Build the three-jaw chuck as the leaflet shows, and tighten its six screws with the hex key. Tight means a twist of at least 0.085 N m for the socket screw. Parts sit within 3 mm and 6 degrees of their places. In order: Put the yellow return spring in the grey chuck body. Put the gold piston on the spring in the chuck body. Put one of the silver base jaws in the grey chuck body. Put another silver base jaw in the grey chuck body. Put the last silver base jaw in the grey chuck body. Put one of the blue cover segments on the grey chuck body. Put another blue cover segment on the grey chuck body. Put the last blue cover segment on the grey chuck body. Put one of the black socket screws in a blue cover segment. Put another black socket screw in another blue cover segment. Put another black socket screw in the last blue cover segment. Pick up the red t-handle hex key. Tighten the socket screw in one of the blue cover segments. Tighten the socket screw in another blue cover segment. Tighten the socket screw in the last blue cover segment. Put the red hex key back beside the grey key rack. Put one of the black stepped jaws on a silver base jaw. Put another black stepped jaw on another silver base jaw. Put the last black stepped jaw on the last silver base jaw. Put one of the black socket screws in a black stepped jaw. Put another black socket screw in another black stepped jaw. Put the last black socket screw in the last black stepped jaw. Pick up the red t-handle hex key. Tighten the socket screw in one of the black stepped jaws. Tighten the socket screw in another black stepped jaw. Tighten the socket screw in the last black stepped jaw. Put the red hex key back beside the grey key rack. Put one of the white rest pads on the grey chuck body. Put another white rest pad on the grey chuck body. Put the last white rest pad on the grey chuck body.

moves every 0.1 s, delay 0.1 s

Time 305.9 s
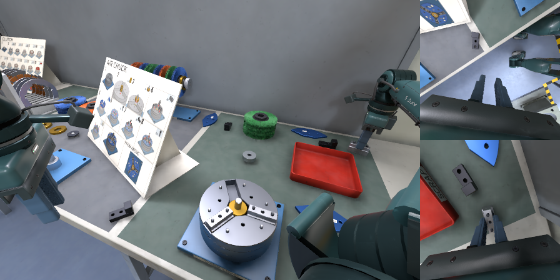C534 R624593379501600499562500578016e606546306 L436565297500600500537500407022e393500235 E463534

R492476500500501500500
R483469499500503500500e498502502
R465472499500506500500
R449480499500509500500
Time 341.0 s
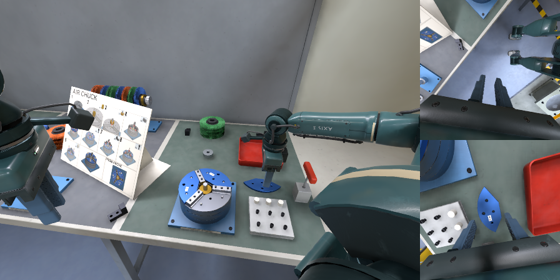C534 R545618366500600500517500599063e598541317 L436565297500600500537500407022e393500235 E463534

R497515500
R497519500
R498518500
R499515500
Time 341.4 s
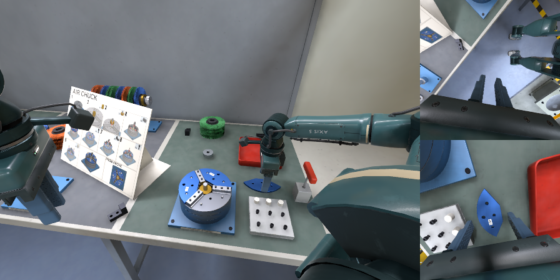C534 R544623366501600500517500599076e596542319 L436565297500600500537500407022e393500235 E463534

R500512500
hold
R500502500
hold
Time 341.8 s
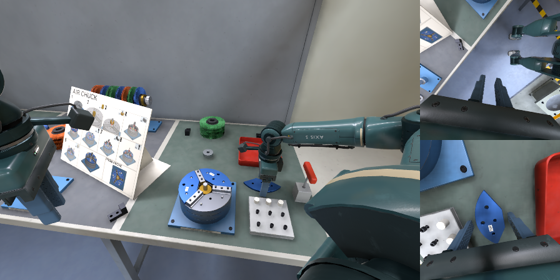C534 R544627366501600500517500599076e596543320 L436565297500600500537500407022e393500235 E463534

hold
R500500500500500500460
R500500500500500500460
R500500500500500500460
R500500500500500500460
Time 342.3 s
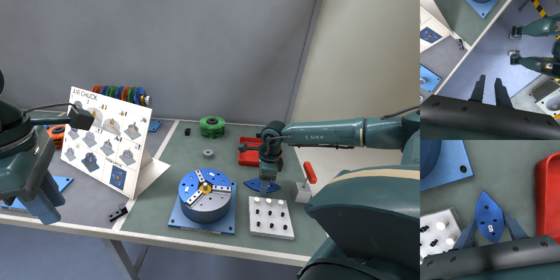C534 R544627366501600500517500599058e596543320 L436565297500600500537500407022e393500235 E463534

R500500500500500500490
R500500500500500500490
R500500500500500500490
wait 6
R500494500
R500486500
R499473499500499500500
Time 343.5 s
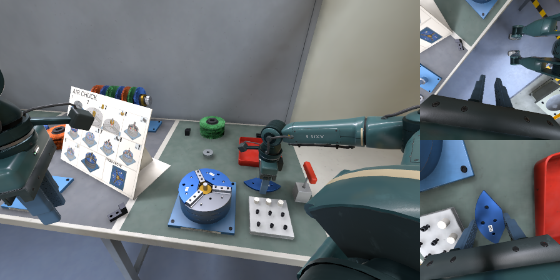C534 R544626366501600500517500599058e596543320 L436565297500600500537500407022e393500235 E463534

R497462498500497500500
R492453495500492499500
R486449490499488499500
R473458481499485500500
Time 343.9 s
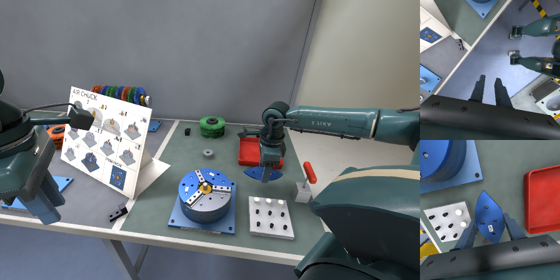C534 R541609364501600501509499600058e598541317 L436565297500600500537500407022e393500235 E463534

R460472473499484500500
R452485468500484499500
R450493467500484500500e475496523 Le500501500
R449498467499485500500
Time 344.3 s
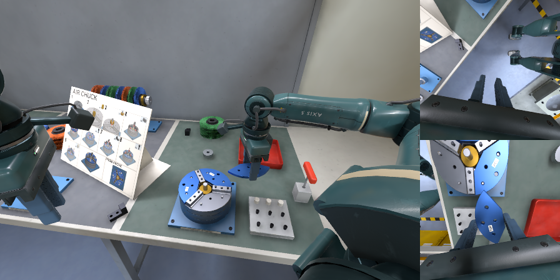C534 R522599351502600500483500599058e591540324 L436565297500600500537500407022e393500235 E463534

R450499468499486500500
R454503469499487500500
R459505473500489501500
R473511483500493501500
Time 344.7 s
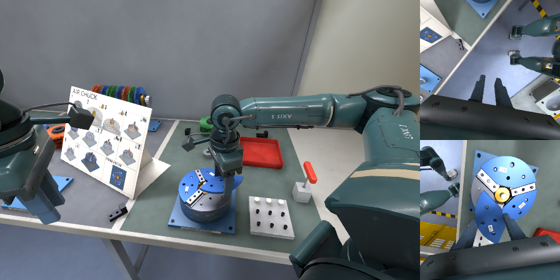C534 R504599340502600499467501594058e580539333 L436565297500600500537500407022e393500235 E463534

R488515492
R497511498499499500500
hold
R500500500
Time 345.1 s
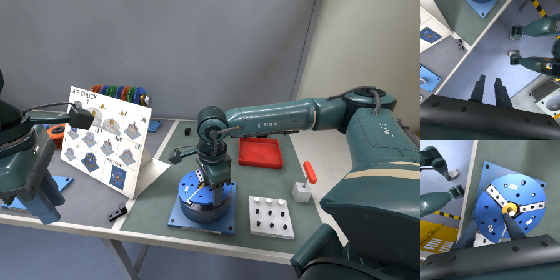C534 R499603337501600499462501593058e573540336 L436565297500600500537500407022e393500235 E463534

hold
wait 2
R500501500
R500503500501500501500
R500505500
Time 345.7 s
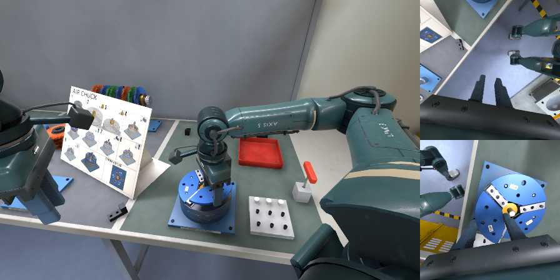C534 R499604337501600499462501593058e573541336 L436565297500600500537500407022e393500235 E463534

R500505499
R500505499
R500504500
R500504500
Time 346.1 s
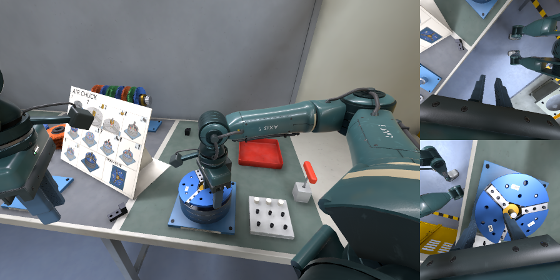C534 R499606336501600500462500593058e573541336 L436565297500600500537500407022e393500235 E463534

R500505500
R500505500
R500505500
R500505500
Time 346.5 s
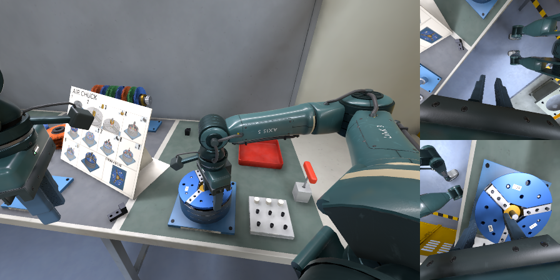C534 R499608337501600500462500593058e573542336 L436565297500600500537500407022e393500235 E463534

R500505500
R500504500
hold
R500501500
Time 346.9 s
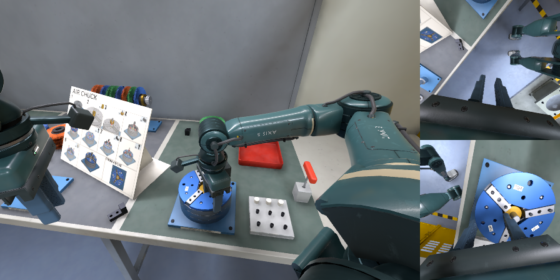C534 R499610337500600500462500593058e573543336 L436565297500600500537500407022e393500235 E463534

R500501500500500500500
hold
R500501500500500500510
R500501500500500500505
R500501500
hold
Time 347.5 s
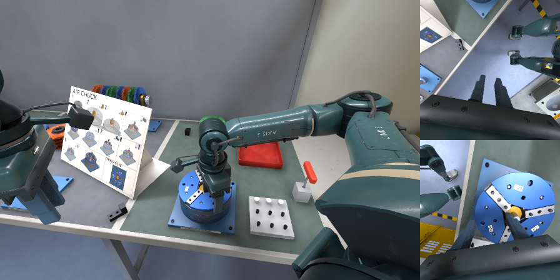C534 R499610337500600500462500593068e573543336 L436565297500600500537500407022e393500235 E463534

hold
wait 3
R500492500
R500479500
R507476498
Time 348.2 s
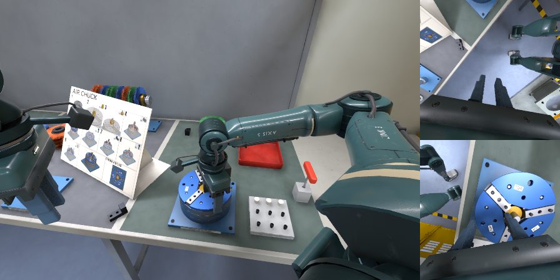C534 R499608336500600500462500593063e573542336 L436565297500600500537500407022e393500235 E463534

R518485495
R532496492
R543501489
R550504486
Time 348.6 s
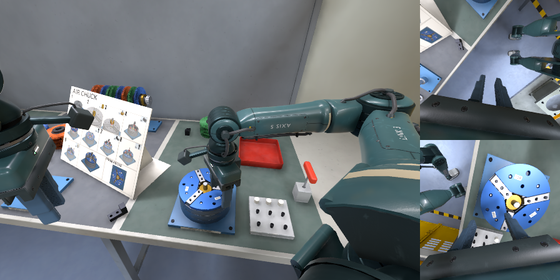C534 R508602334500600500462500593063e586541329 L436565297500600500537500407022e393500235 E463534

R551508486
R545515488500500500500
R535523491
R522526494
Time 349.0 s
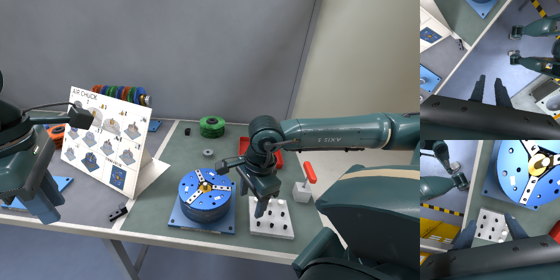C534 R526606329500600501462499593063e600541315 L436565297500600500537500407022e393500235 E463534

R512522497
R505514499
R502506500
hold
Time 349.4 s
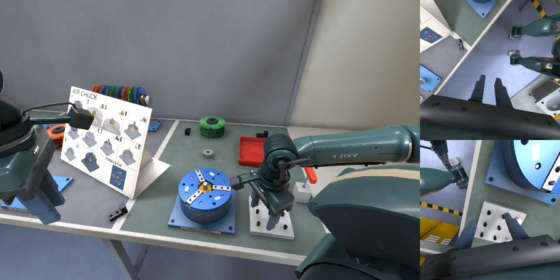C534 R533614327500600500462500593063e604540310 L436565297500600500537500407022e393500235 E463534

R500500500
hold
R499501499500500500460
R498503499500500500460
R497505499499500500460
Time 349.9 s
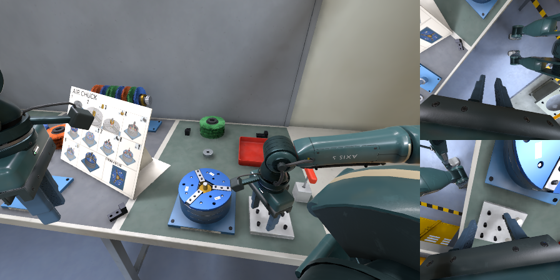C534 R533615327500600500462500593051e603540311 L436565297500600500537500407022e393500235 E463534

R497506499
R498507498
R498508498
R498510499
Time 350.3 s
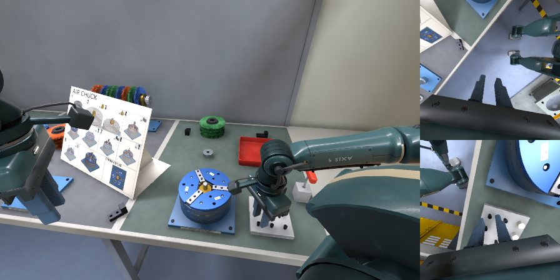C534 R532618326500600499462501593020e602541313 L436565297500600500537500407022e393500235 E463534

R499511500
R500510500
hold
hold
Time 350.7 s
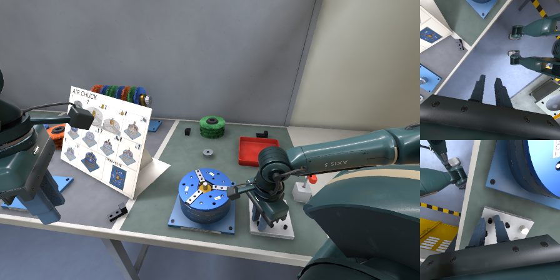C534 R531622326500600499462501593020e601541314 L436565297500600500537500407022e393500235 E463534

hold
R500500500500500500480
hold
hold
hold
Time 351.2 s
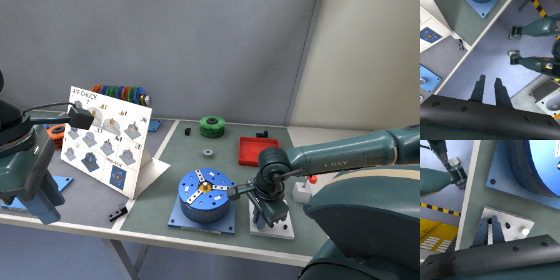C534 R531622326500600499462501593009e601541314 L436565297500600500537500407022e393500235 E463534

hold
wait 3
R500487500
R499475501
R496466501
